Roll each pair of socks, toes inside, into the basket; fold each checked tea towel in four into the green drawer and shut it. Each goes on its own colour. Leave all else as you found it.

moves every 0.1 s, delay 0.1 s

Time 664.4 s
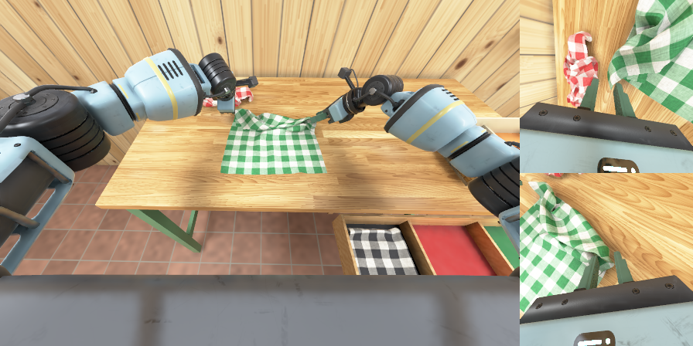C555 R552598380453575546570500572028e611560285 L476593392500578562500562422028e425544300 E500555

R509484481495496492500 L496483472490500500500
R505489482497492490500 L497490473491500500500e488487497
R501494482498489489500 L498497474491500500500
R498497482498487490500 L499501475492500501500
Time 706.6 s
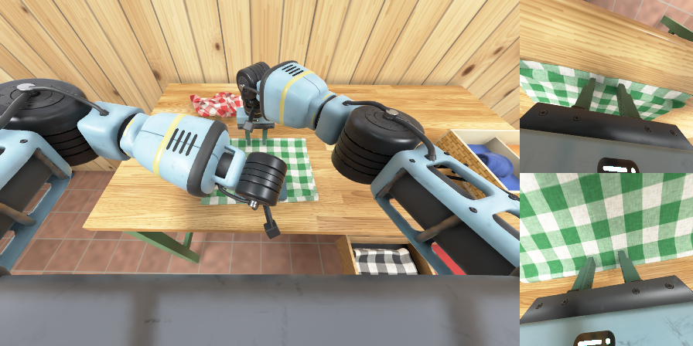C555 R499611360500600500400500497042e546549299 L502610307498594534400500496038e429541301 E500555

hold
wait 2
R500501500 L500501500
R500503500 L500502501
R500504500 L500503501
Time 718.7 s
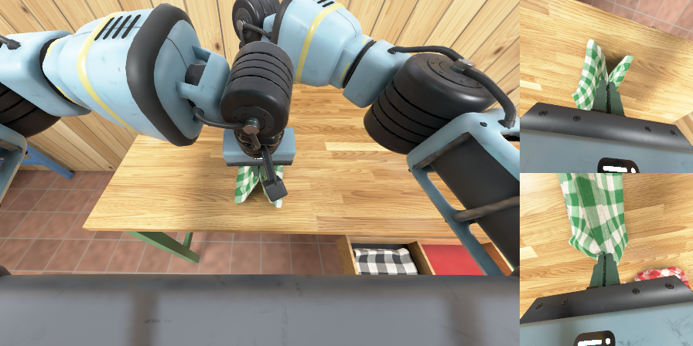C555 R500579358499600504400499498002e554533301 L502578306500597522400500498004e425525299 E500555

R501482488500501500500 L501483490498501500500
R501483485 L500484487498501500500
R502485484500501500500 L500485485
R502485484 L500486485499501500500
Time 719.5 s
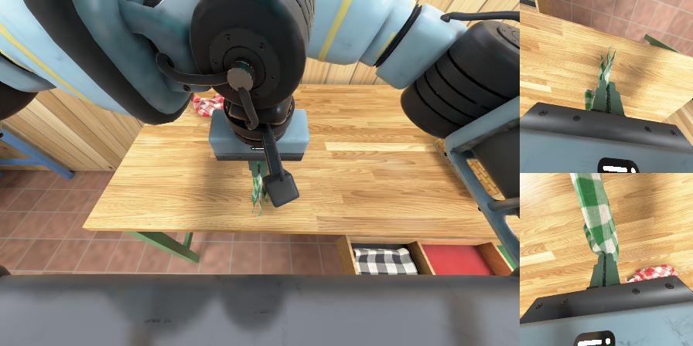C555 R502564346499600504400499500002e564527301 L502564296500598518400500501004e426518298 E500555

L500500500499500500500
hold
hold
hold
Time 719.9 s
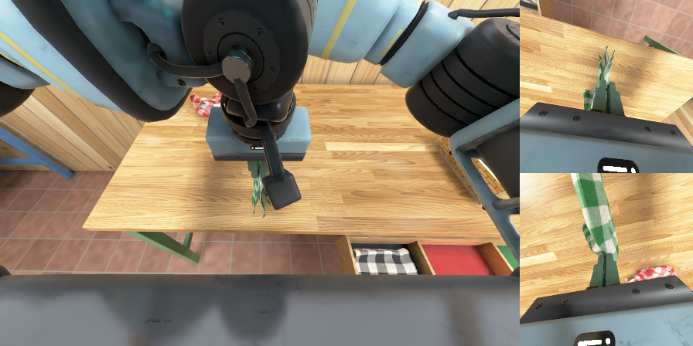C555 R502564345499600504400499500002e564526300 L502563295500599517400500501004e426517297 E500555

hold
hold
hold
hold
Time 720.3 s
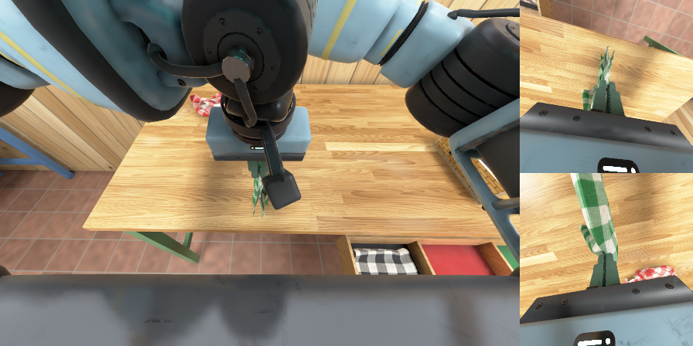C555 R502564345499600504400499500002e564526301 L502563295500599517400500501004e426517298 E500555

hold
hold
hold
hold
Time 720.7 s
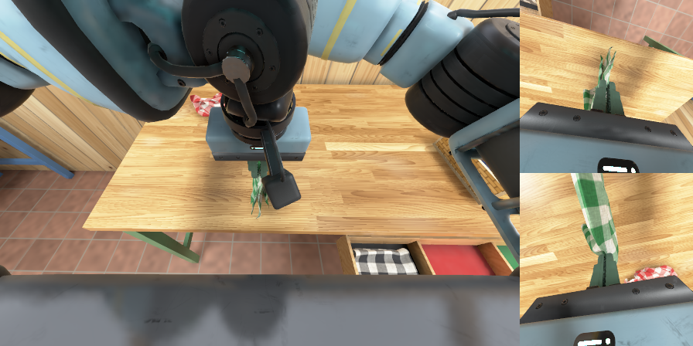C555 R502564345499600504400499500002e564526301 L502563295500599517400500501004e426517298 E500555

B495499500
B483496500
B469491501
B457488501
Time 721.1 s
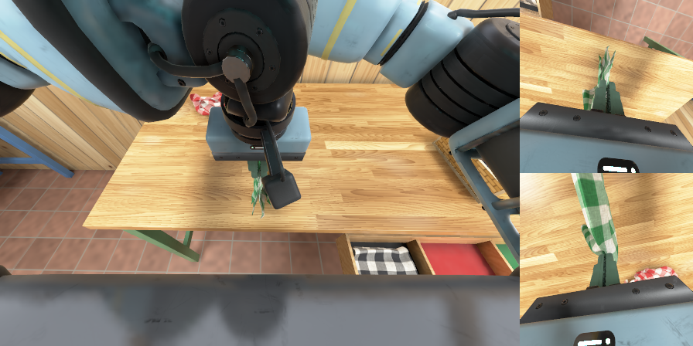C555 R502564345499600503400499500002e565526299 L502563295500599517400500501004e426517296 E500555

B448486501
B444485501
B445485501
B450486501
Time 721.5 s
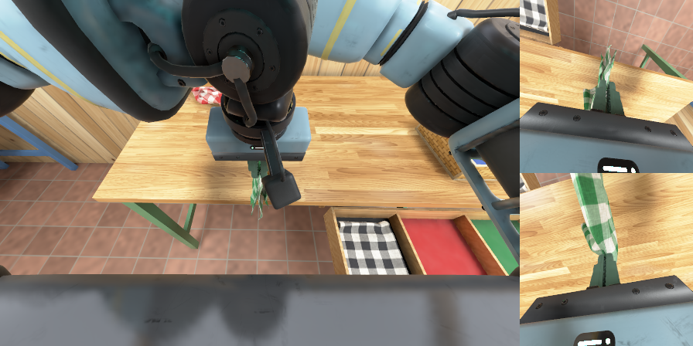C555 R502564345499600504400499500002e564526301 L502563295500599517400500501004e426517298 E500555

B459489501
B471492500
R499501503 B485496500
hold
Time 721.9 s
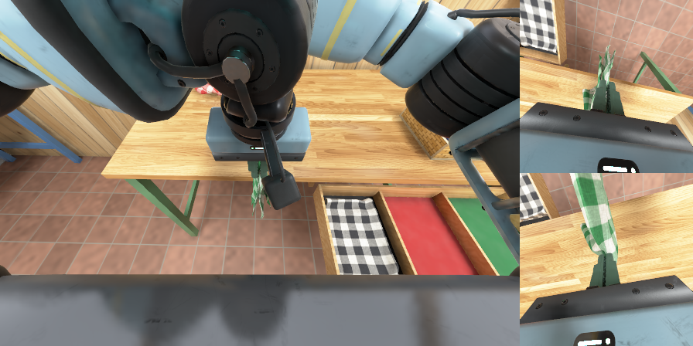C554 R502564346499600504400499500002e564527302 L502563295500598518400500501004e426517299 E500555

B501498500
B501496500
B499494500
B498492500
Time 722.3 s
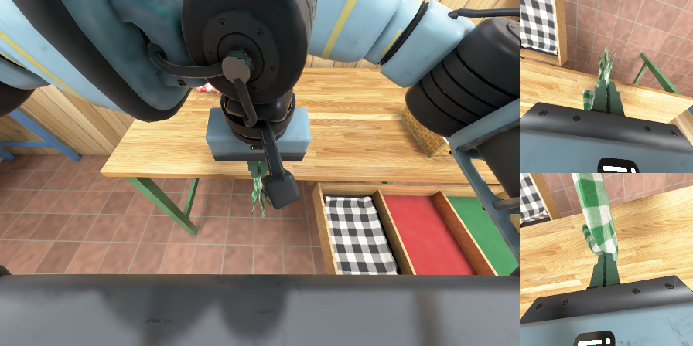C555 R502564345499600504400499500002e565526300 L502563295500599517400500501004e426517297 E500555

B498490499
B498489499
B498487500
B498485500
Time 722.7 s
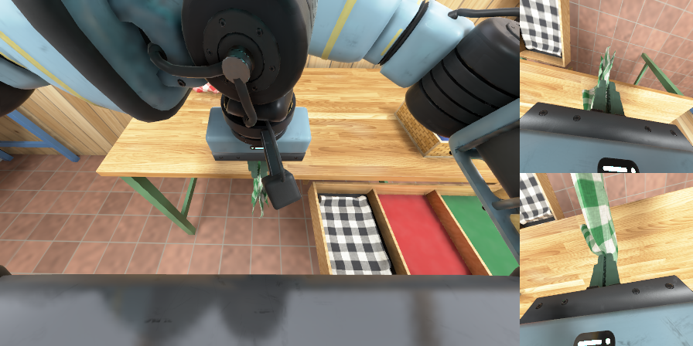C555 R502564345499600504400499500002e564526300 L502563295500599517400500501004e426517297 E500555

B497483500
B497482499
B497480499
B497478499
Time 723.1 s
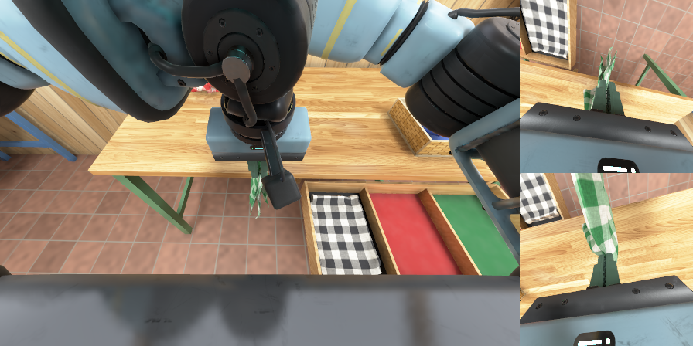C555 R502564345499600504400499500002e564526301 L502563295500599517400500501004e426517298 E500555

B497477500
B497475500
B496473499
B496472499
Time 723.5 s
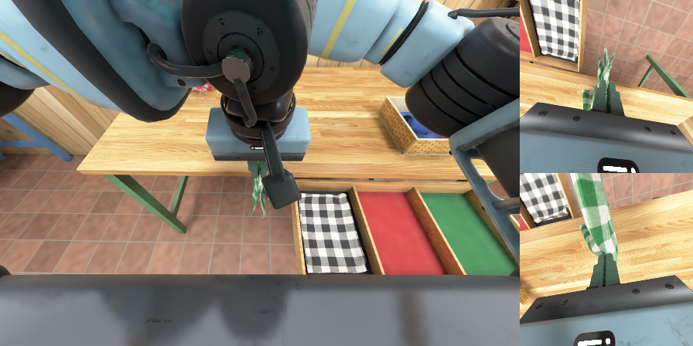C555 R502564345499600504400499500002e564526301 L502563295500599517400500501004e426517298 E500555

B496471499
B495470499
B495469499
B495467499
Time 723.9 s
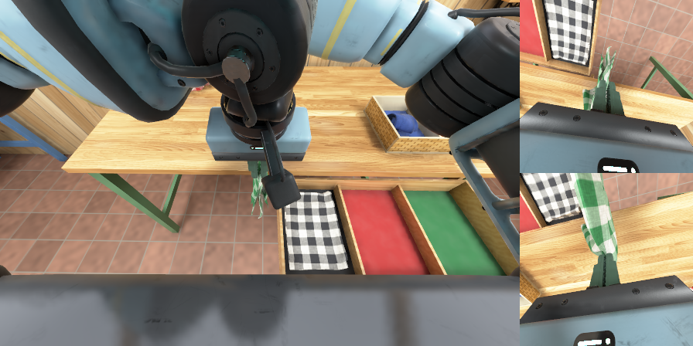C555 R502564345499600504400499500002e564526300 L502563295500599517400500501004e426517297 E500555

B495466499
B495465499
B495464499
B495463499
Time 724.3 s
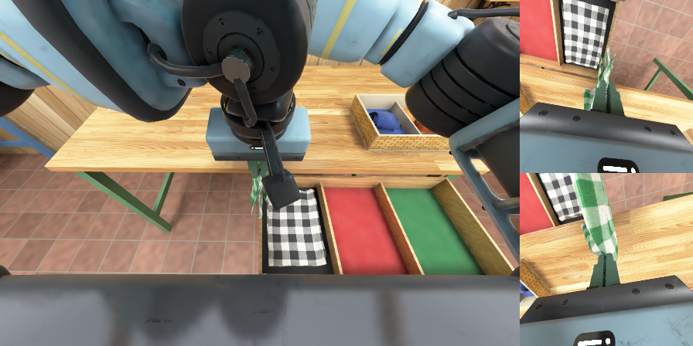C555 R502564345499600504400499500002e564526300 L502563295500599517400500501004e426517298 E500555

B495463499
B495462499
B495461499
B494461499
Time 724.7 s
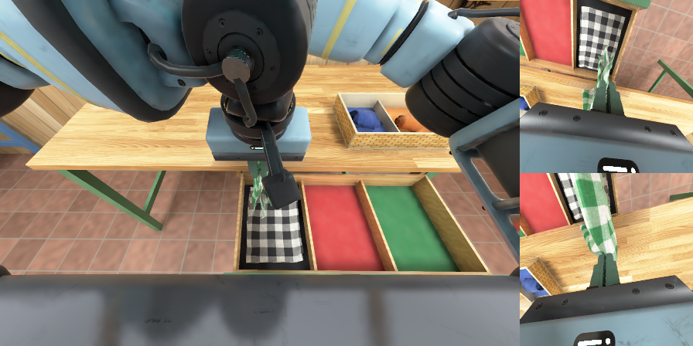C555 R502564345499600504400499500002e564526301 L502563295500599517400500501004e426517298 E500555

B494460499
B494460499
B494459499
B494459499
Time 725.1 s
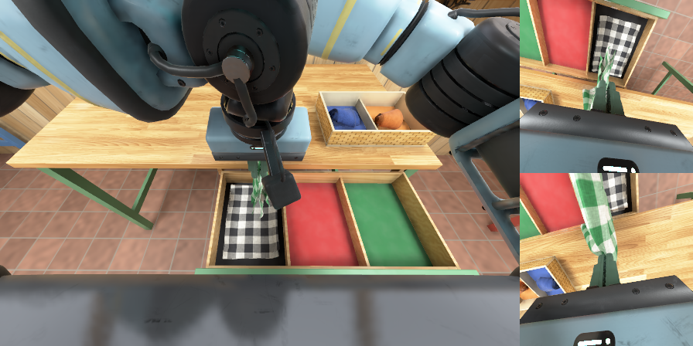C555 R502564345499600504400499500002e564526301 L502563295500599517400500501004e426517298 E500555

B494460499
B494460499
B495459499
B495459498
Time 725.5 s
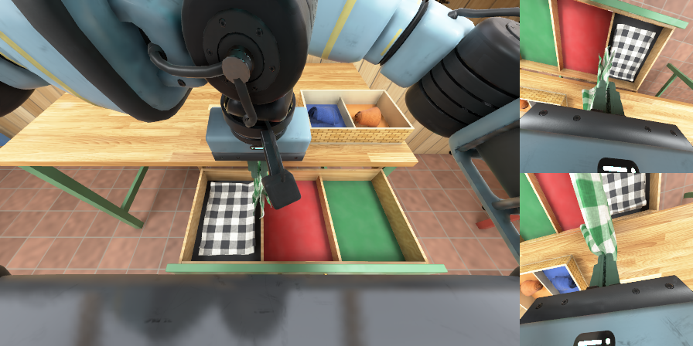C555 R502564345499600504400499500002e564526301 L502563295500599517400500501004e426517298 E500555

B494460498
B494460499
B494461499
B494461499
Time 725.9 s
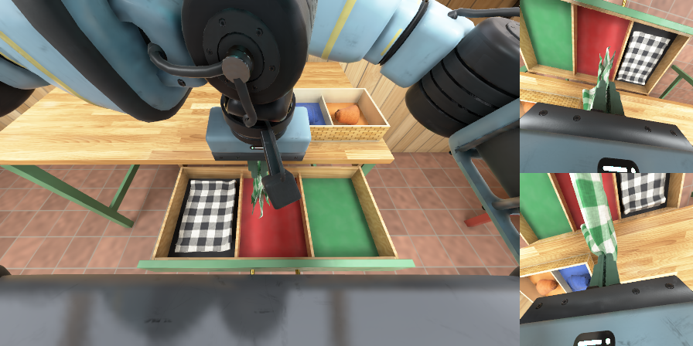C555 R502564345499600504400499500002e564526301 L502563295500599517400500501004e426517298 E500555

B495462499
B495463499
B495463499
B495464499
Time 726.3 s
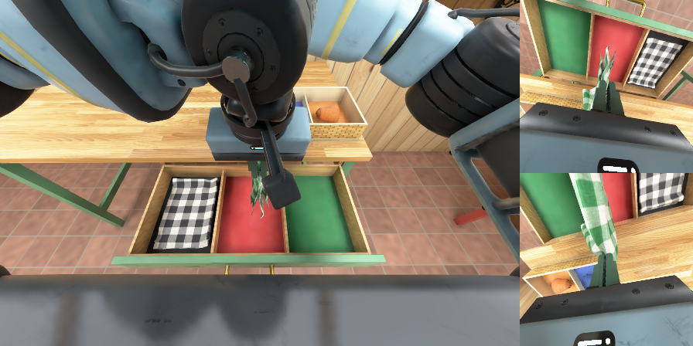C555 R502564345499600504400499500002e564526301 L502563295500599517400500501004e426517297 E500555

B495465499
B495466499
B495467499
B495468499
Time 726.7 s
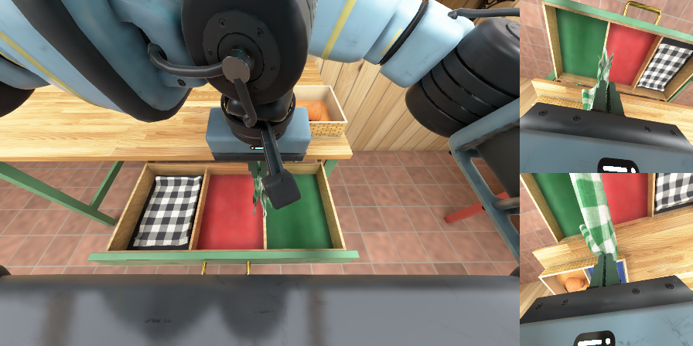C555 R502564345499600504400499500002e564526301 L502563295500599517400500501004e426517298 E500555

B496469499
B496471499
B496473499
B496474500
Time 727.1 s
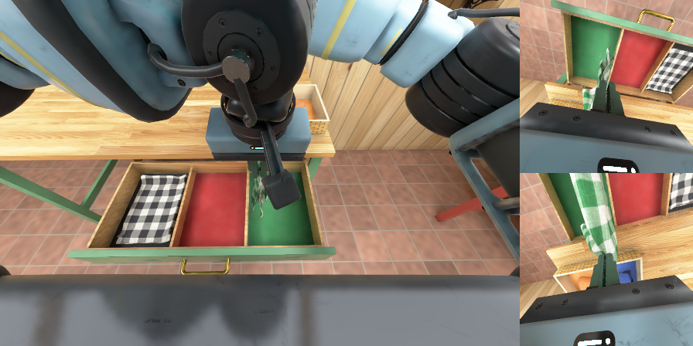C555 R502564345499600504400499500002e564526301 L502563295500599517400500501004e426517298 E500555

B497475500
B497477499
B497478499
B497480499
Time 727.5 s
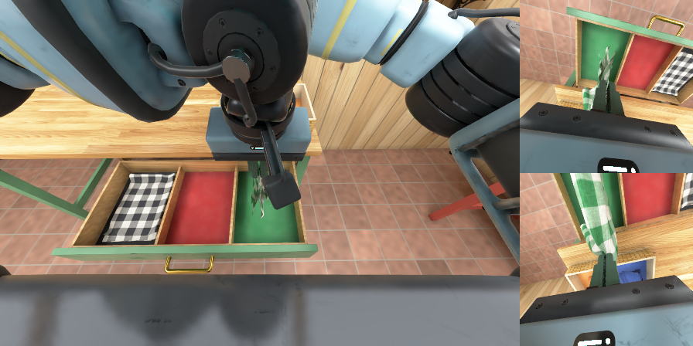C555 R502564345499600504400499500002e564526301 L502563295500599517400500501004e426517298 E500555

B497482500
B497483500
B498485500
B498487499
